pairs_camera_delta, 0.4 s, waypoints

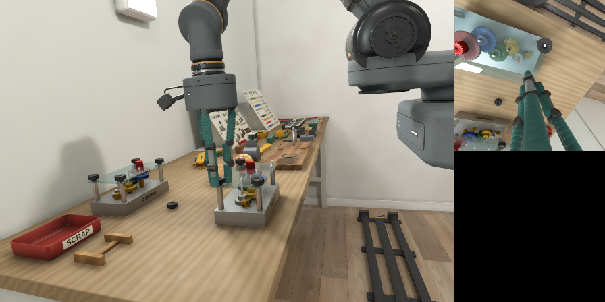R -17 53 603, 9 98 19, 67 8 -73, 24. Base. Camera 1062, -8 -98 -19

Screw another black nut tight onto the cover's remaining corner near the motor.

rotation rx=+0.3 ry=+3.3 rz=+0.6 grip=-24
